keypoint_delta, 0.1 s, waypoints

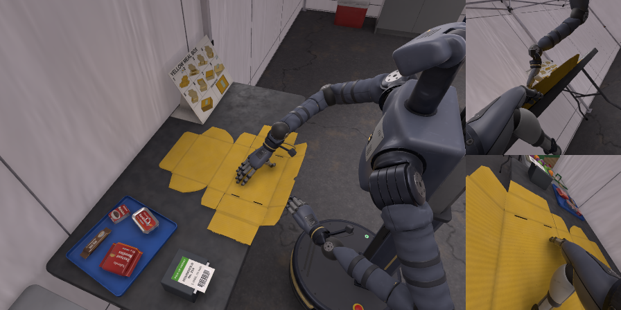R 83 1000 800, -2 100 0, -84 -1 -55, 96, tips 13 -37 106, 25 136 106, 2 145 109, -16 138 105, -31 125 83. L 221 1011 625, -30 75 59, 34 66 -67, 96, tips 15 12 123, 21 -106 124, 4 -107 125, -12 -105 122, -28 -104 103. Base. Camera 1759, -2 73 68, 100 3 0

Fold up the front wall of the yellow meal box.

R502505502499501497499500497t502501500i500499500m503496505r500500500l500500500 L476473511503502496503506500t500500500i500500500m500500500r499495498l500499500 B500500500
